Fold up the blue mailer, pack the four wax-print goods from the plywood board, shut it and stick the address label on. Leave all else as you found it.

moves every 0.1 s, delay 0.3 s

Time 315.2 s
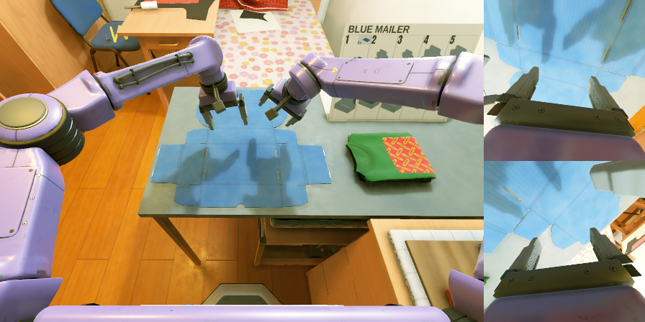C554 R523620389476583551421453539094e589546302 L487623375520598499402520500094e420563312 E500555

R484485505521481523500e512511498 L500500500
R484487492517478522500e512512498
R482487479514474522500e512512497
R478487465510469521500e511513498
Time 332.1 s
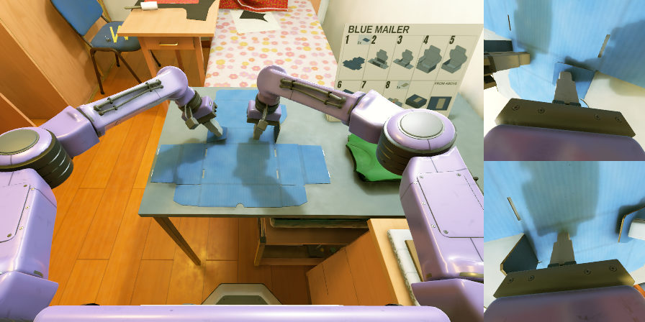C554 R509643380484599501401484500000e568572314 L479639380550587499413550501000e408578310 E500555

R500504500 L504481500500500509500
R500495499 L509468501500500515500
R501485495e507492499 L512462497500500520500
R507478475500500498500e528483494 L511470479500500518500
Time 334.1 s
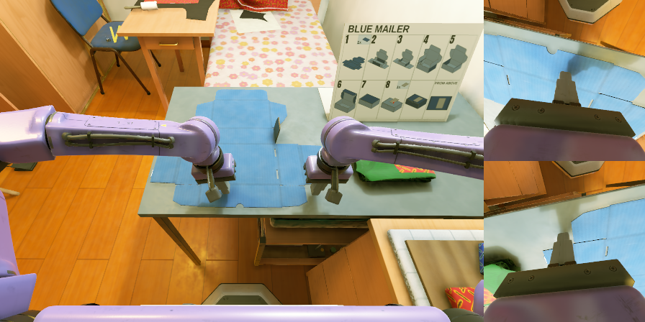C554 R547637325500600501400500500000e617561283 L486638326521598500402521501000e397560303 E500555

R500512500 L499512499
R499518500 L498518499
R499519500 L498518500
R498515500 L499514500
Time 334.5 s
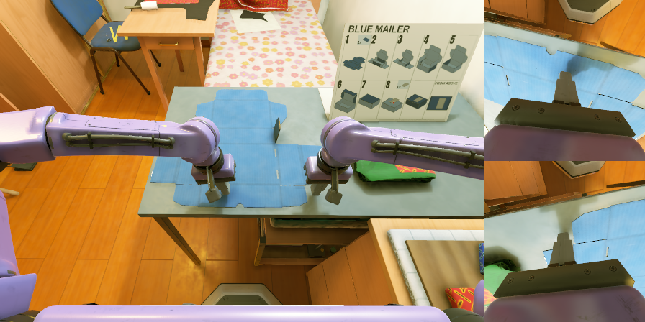C554 R547639325500600501400500500000e616561284 L486639326521598500402521501000e397561303 E500555

R498508500
R496503500
R492502501
R490502501
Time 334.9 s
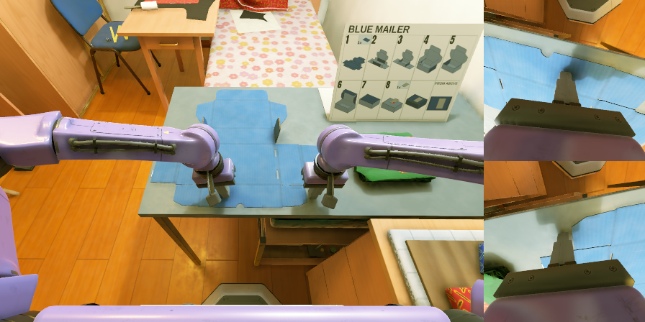C554 R546643326500600501400500500000e615563286 L486643326521598500402521501000e398562304 E500555

hold
R494499501
R496494501
R494487501
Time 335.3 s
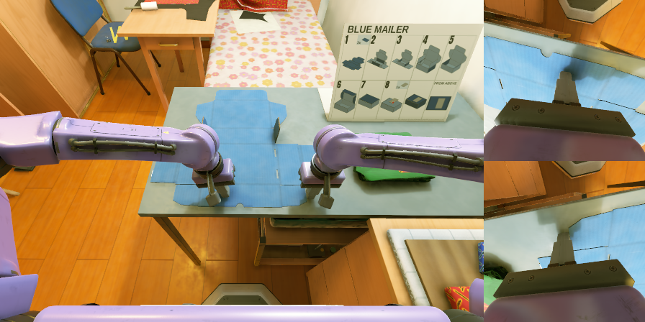C554 R544643326501600500400501500000e614562287 L486643327521598500402521501000e398562304 E500555

R492480501e498494500
R489475501e497492501
R485474501
R490480501
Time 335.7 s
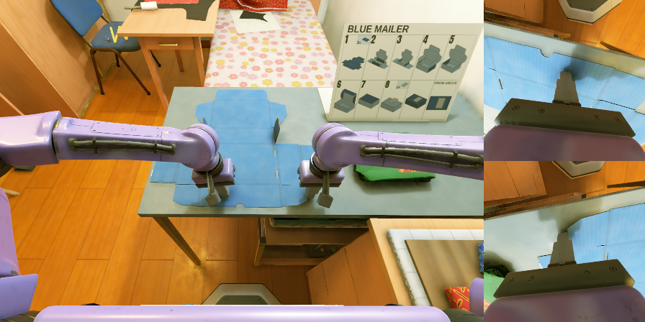C554 R544641326501600500400501500000e613561287 L485642326520598500402520501000e397562304 E500555

R503493501
R513511501500500501500
R515527502
R511530501
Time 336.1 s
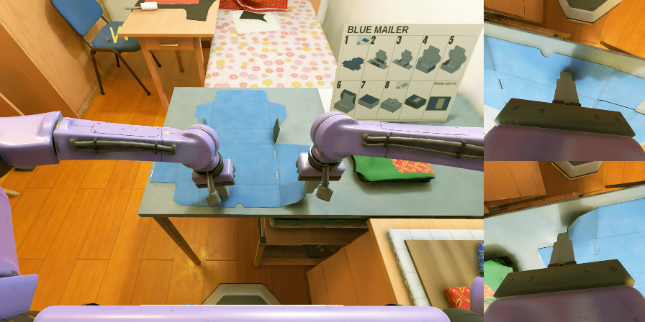C554 R542634326501600500400501500000e613558287 L486643326521598500402521501000e398562304 E500555

R505522501
hold
hold
hold
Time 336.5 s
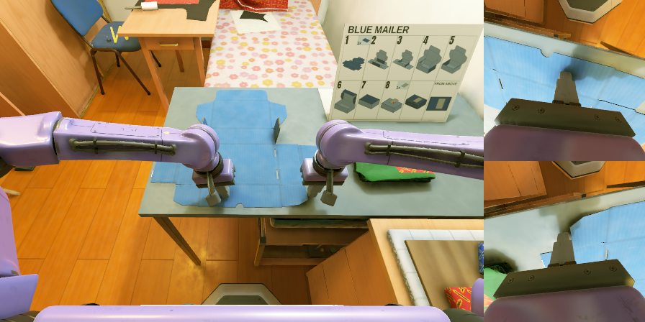C554 R546642326500600500400500500000e615561286 L486643326521598500402521501000e398562304 E500555

R500501501
R499501501500500501500
R496502502500500504500e502507498
R492501502500500509500e508510492
R491498502500500519500e517516478
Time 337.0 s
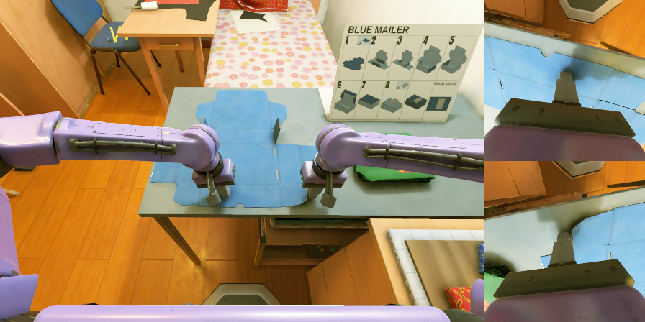C554 R546643326500600500400500500000e615562286 L486643326521598500402521501000e398562304 E500555

R491493501500500529500e525520463
R490488501500500536500e529524454
R488483501500500537500 Le500505501
R485481501500500528500
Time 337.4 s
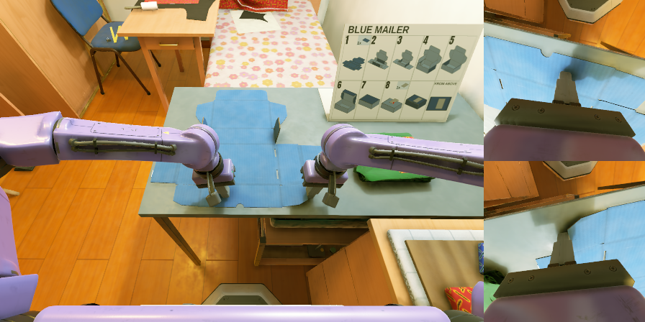C554 R544642326483599500401483500000e620566280 L486642326521598500402521501000e398562304 E500555

R481481501
R477480502
R473481502500500502500
R472483501
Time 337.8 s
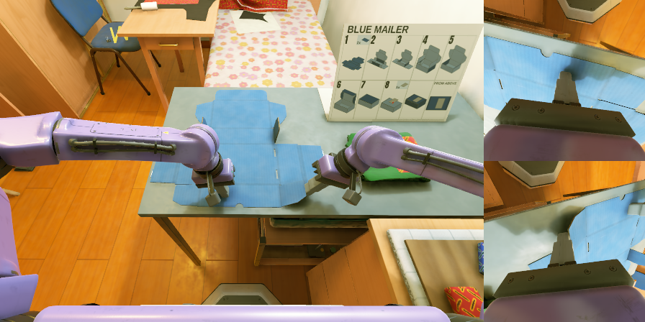C554 R539636326452588500412452500000e625571269 L485643327520598500402520501000e397562304 E500555

R470487501
R468493500
R466498501
R466504501
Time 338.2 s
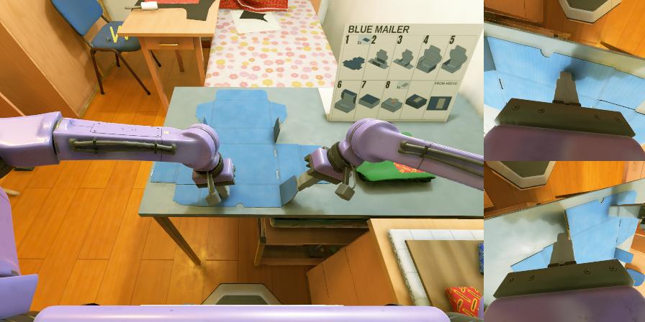C554 R532631326450587501413450500000e624570273 L486642326521598500402521501000e397562304 E500555

R467509501
R471515501
R476519501
R481521501
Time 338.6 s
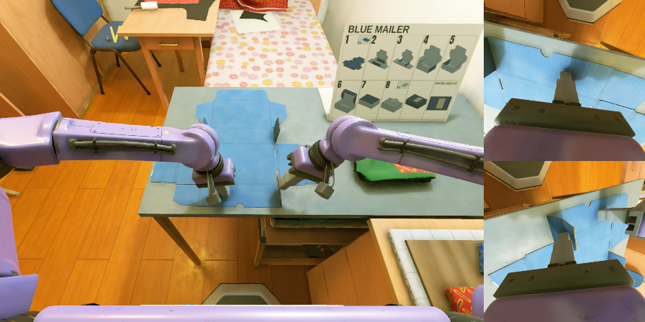C554 R520631326451587500413451500000e618567283 L486642326521598500402521501000e398563304 E500555

R486520501
R491517501
R494514501
R497510500
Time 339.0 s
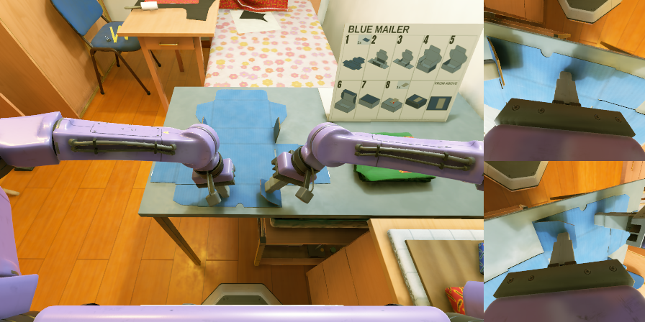C554 R513637326450587500413450500000e613567290 L486642326521598500402521501000e398562304 E500555

R498505500
R498493500500500496500
R496481500500500491500 L501505499
R491468501500500484500e476469518 L501496499
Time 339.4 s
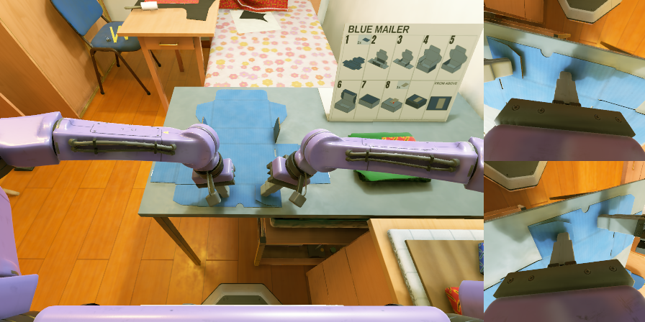C554 R512640327450587501413450500000e611568291 L486643326521598500402521501000e397563304 E500555

R487462501500500479500 L496485499499500501500
R486468501500500477500 L473475500500500504500e482486485
R487480500500500477500 L446470502500500507500e467485472
R492500499500500483500 L424477502500500510500e456490462
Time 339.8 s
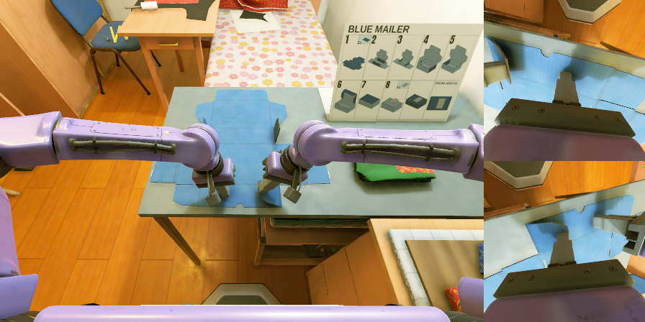C554 R510634326460592500408460500000e608564293 L486642326520598500402520501000e397562303 E500555

R498516500500500490500 L414488501500501512500e454496457
R503527500500500495500 L413503500500501513500e458505457
R506530500 L420513500499500513500e464511461
R505523500 L443514499e477509473
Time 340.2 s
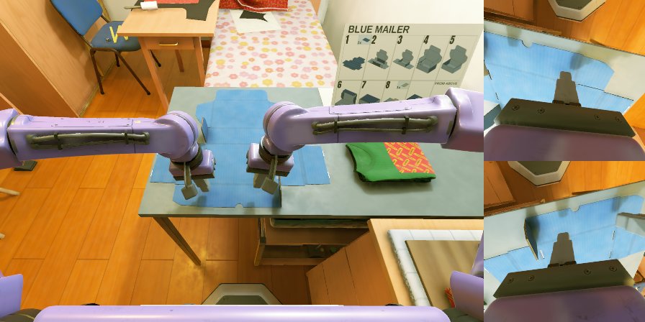C554 R507629326482598500402482500000e595552301 L469634327513599500401513501000e389558297 E500555

L467509499499500506500e490505487
hold
hold
hold
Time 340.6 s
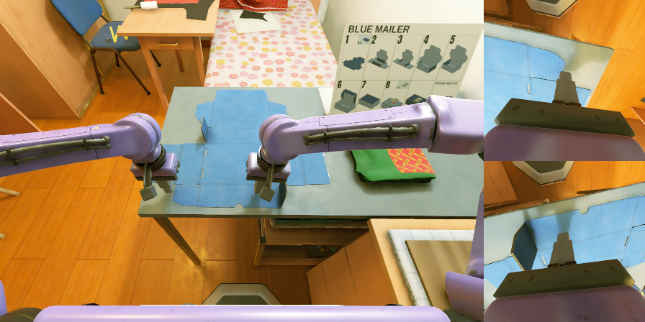C554 R508637326484599500401484500000e592555303 L445637326501600500400501501000e376561282 E500555

hold
hold
hold
L500500499
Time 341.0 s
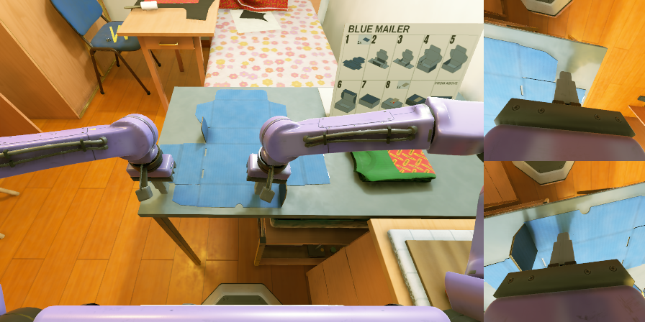C554 R508638326484599500401484500000e592555303 L444637326500600499400500501000e376561282 E500555

L500500499
hold
hold
R500508499 L500508500
R500515499 L501516500
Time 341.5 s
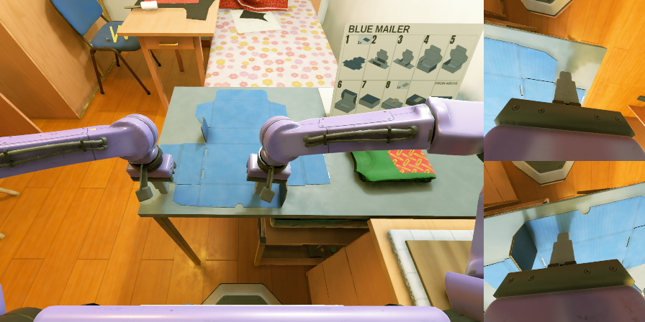C554 R508638326484599500401484500000e592555303 L444637326500600500400500501000e376561282 E500555

R500519499 L501521499
R500517499 L501519500
L501512500
R500506499 L503505500
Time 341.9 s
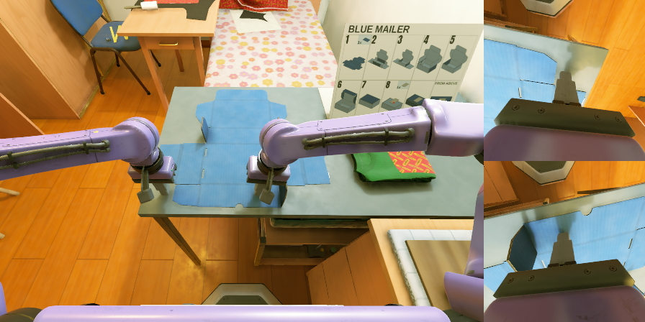C554 R508641326484599500401484500000e592556304 L444641326500600499400500501000e376562283 E500555

L506503500
L510502500
L510502500
L508501500
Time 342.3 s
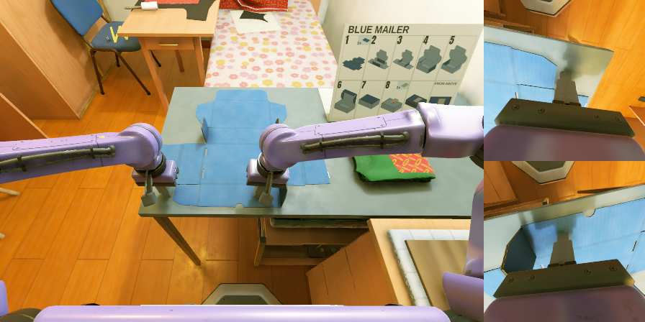C554 R508643327484599501401484500000e592557305 L444644327499600500400499502000e377562285 E500555

L505497500
L504491500
L506483500
L508477500e499495498
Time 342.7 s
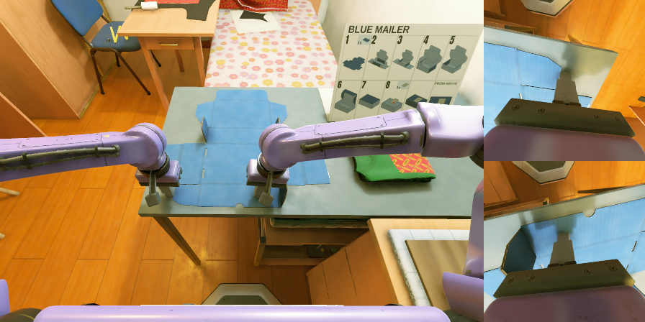C554 R508643326484599501401484500000e591557305 L446643326499600500400499501000e378561286 E500555

L513475500e502492501
L514476500
L503486501
L490500501
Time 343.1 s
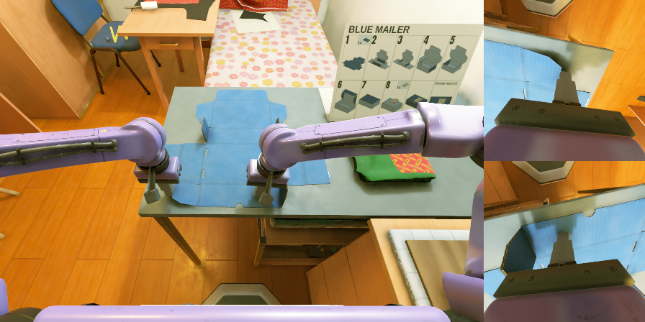C554 R508643326485599501401485500000e592557305 L447638326499600499400499501000e379560286 E500555

L484519501
L485531500
L492527500
hold
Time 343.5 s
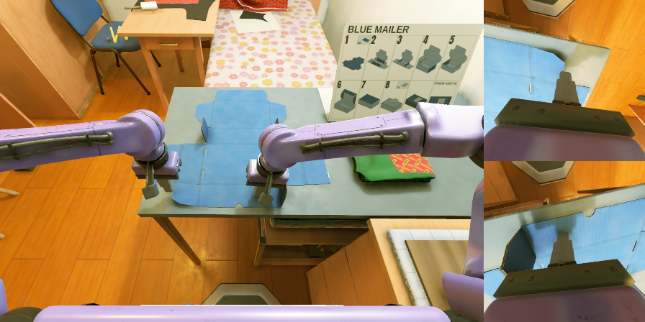C554 R508643326484599501401484500000e591557305 L446636326499600499400499501000e377559284 E500555

L499506501
hold
hold
hold
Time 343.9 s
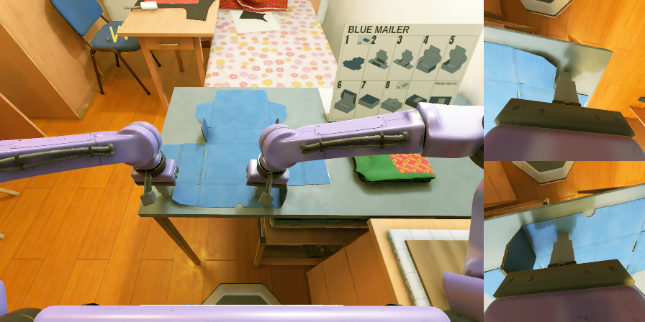C554 R508643326484599501401484500000e591557305 L444643326500600500400500501000e377562284 E500555

L505501500500500496500
L509501500500500491500
L511498500500500480500
L510493500500500471500
L509487501500500464500
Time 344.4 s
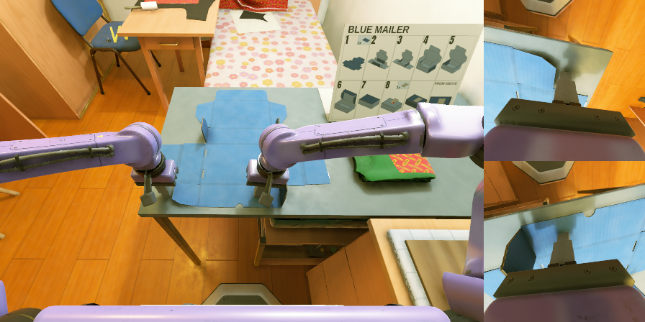C554 R508643326484599501401484500000e591557305 L444643326500600500400500501000e376562284 E500555

L511483501500500463500
L514481501500500472500
L518480501e495508490
L523480501e502501505
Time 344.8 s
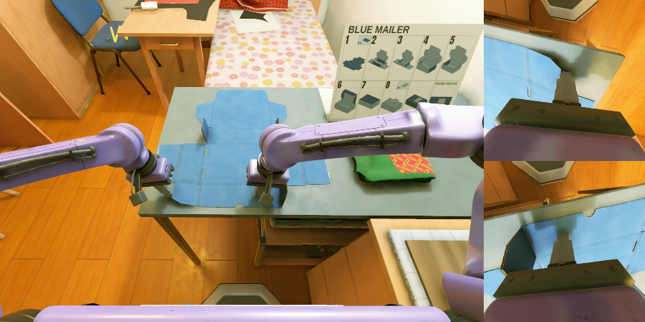C554 R508643326485599501401485500000e592557305 L448641326532595499405532501000e369568271 E500555

L526481501e506495514
Re500505501 L529484500
L530487500
R500505500499501500500 L532492500
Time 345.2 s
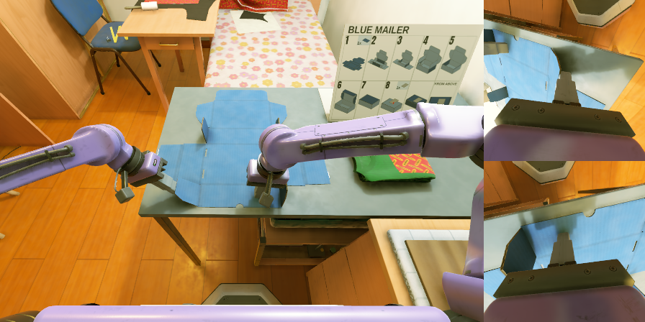C554 R508643326485599501401485500000e591557305 L453635326549587499413549501000e367570269 E500555

L533498500
L534504500
L533510500
L529515501
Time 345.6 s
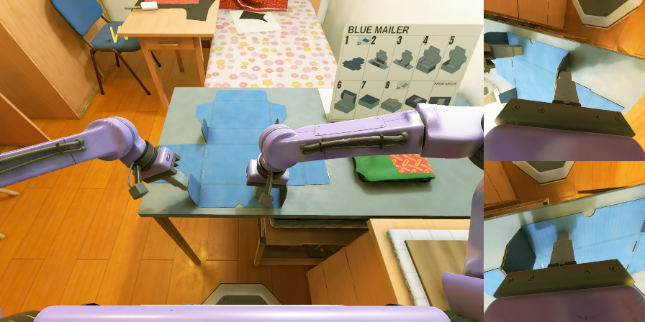C554 R508643326485599501401485500000e591557305 L462630326549587499413549501000e370568275 E500555

L525519501
L519520501
L514520500
R499505500500500500500 L509517500
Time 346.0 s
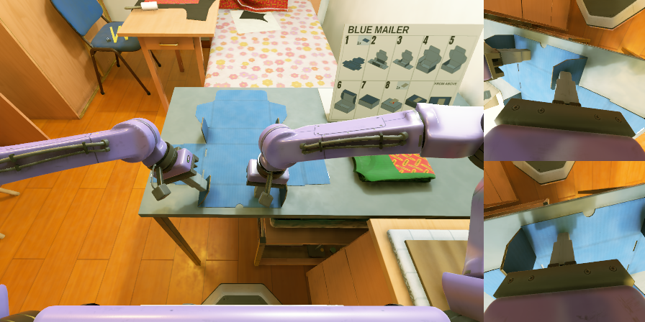C554 R508643326485599500401485501000e591557305 L474633326549587499413549501000e377566286 E500555

L506514500
L503510500
L502505501
L502493501500500504500
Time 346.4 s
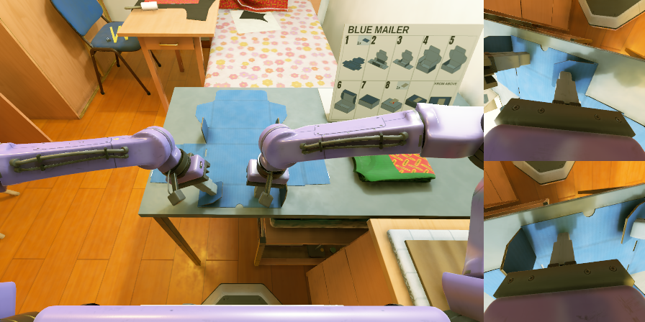C554 R508643326485599501401485501000e591557305 L478639326550587499413550501000e380568289 E500555

R500504500 L504481501500500508500
R500495500 L509468501501500515500e523469517
R500485497 L511462504501499521500e534461523
R504478482500500498500 L508469521503499521500
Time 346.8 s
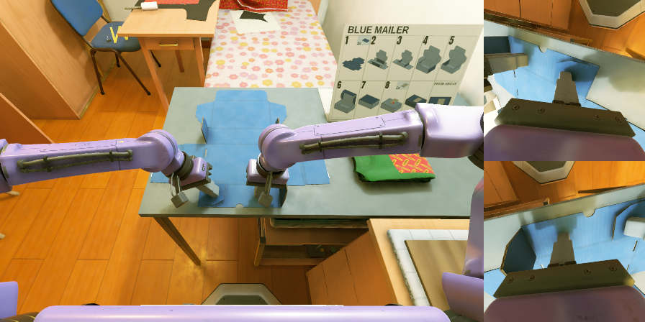C554 R508643326485599501401485501000e591557305 L479640326549587499413549501000e380567290 E500555

R510475465500500495500e506477489 L502480540506499519540
R519478453500500492500e509476486 L494491555508499516540
R528482454500500491500 L487497561509499514540
R540491467499500490500 L476502559510498513540
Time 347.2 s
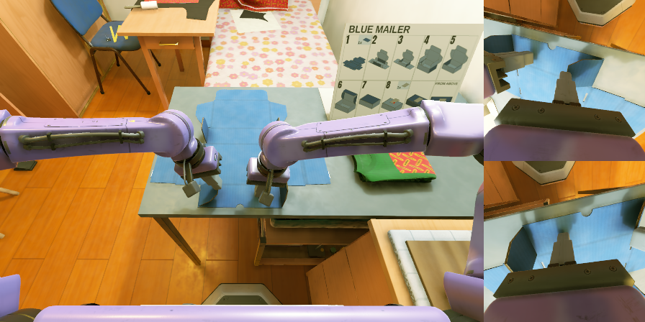C554 R508639325485599500401485501000e592555303 L482630327532595500405532501000e389557296 E500555

R548499482499500491500e527494478 L467507553510498513540e509500505
R539503493499500493500e522500483 L463519544510498513520e504506505
L466528535510499512500e503510505
L476526523507499509500e504509505
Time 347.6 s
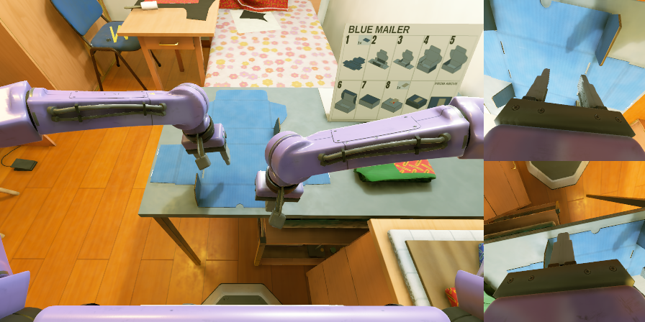C554 R516633311494600501400494501000e597548298 L479628345515598509401515502071e399552301 E500555

L486517512
R501500500
L498502500501500501500
hold
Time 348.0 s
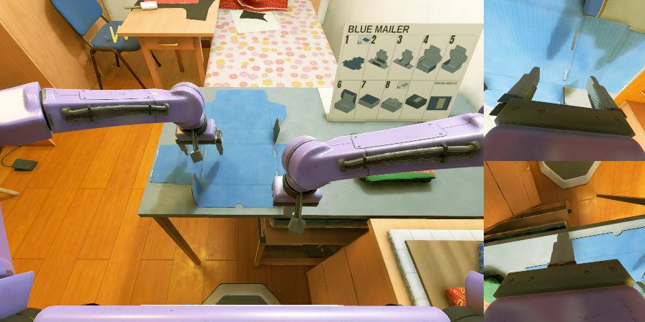C554 R525634309500600500400500501000e602548294 L467635358501598520400501501091e400554303 E500555

L500500500
R500502500 L500505501
R499507501 L500512501
R500511501 L500517501
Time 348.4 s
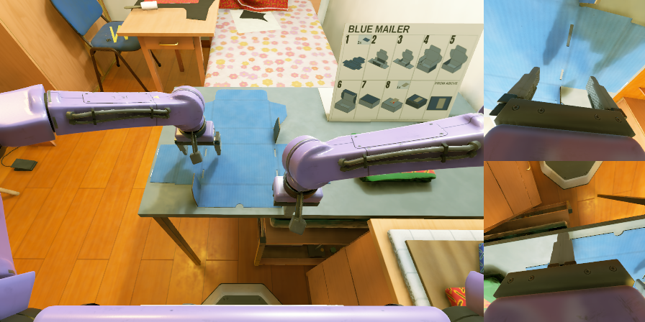C554 R526634309500600500400500501000e602548294 L466636359500598521400500501091e400555303 E500555

R500514503 L500517500
R500513505 L500515500
R500510507 L500513500
R500504508 L500511501
